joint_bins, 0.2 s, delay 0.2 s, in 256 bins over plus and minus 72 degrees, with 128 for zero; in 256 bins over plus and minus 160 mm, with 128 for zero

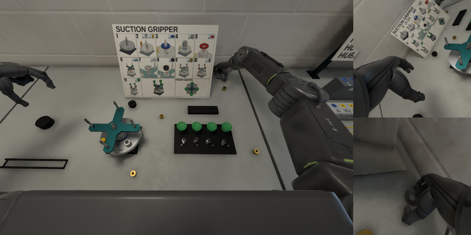R joints 74 26 -78 37 94 -48 -27, 714 -238 -1, -1 -1 -100, 86 50 -1, 31, tips 13 9 91, 13 69 91, 5 37 62, -8 34 56, -18 32 50. L joints 125 103 -100 121 99 -78 -4, 381 400 222, 0 0 -100, -91 42 0, 64, tips 12 -1 105, 20 -78 105, 5 -78 105, -9 -34 56, -18 -33 50. Torso joints 691. Base. Head 0 57. Camera 123 1 497, 54 0 -84, 0 -100 0

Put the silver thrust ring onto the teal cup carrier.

128 128 128 128 128 128 128 80 128 132 128 128 124 129 128 128 128 128 128 128 128 128 128 128 128 128 128 128 128 128 204 128 128 128 128 128 128 128 128 128 128 128 128 128 128 128 128 128 128 128 128 128
